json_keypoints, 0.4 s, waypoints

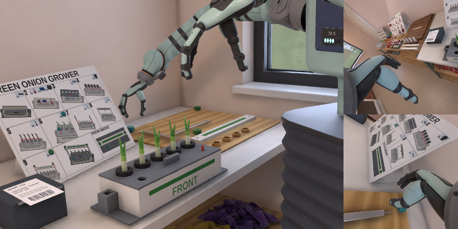R 383 -623 92, 2 13 -99, 99 -14 0, 40, tips 13 13 104, 20 66 105, 5 65 105. L 457 114 335, 0 0 -100, -100 0 0, 81, tips 13 10 103, 18 -89 104, 3 -90 105. Base. Camera 753 667 421, -36 -90 -25, -92 38 -5
{"right": {"points": [380.8, -638.8, 210.6, 353.0, -619.1, 91.7, 412.3, -627.2, 91.5], "thumb": [12.9, 13.2, 104.5], "index": [19.6, 65.8, 105.2], "middle": [5.5, 65.4, 105.2]}, "left": {"points": [457.6, 114.2, 454.6, 407.0, 114.2, 334.7, 507.6, 114.3, 334.5], "thumb": [12.7, 10.3, 103.3], "index": [17.8, -89.0, 104.3], "middle": [3.5, -89.5, 105.2]}, "base": [0.0, 0.0, 0.000]}

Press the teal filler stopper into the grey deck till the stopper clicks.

{"right": {"points": [386.7, -683.5, 189.1, 358.1, -675.2, 69.1, 415.6, -691.2, 69.1], "thumb": [12.9, 13.7, 104.5], "index": [19.6, 65.5, 105.2], "middle": [5.1, 65.5, 105.2]}, "left": {"points": [457.5, 114.1, 454.6, 406.9, 114.1, 334.7, 507.5, 114.1, 334.5]}}
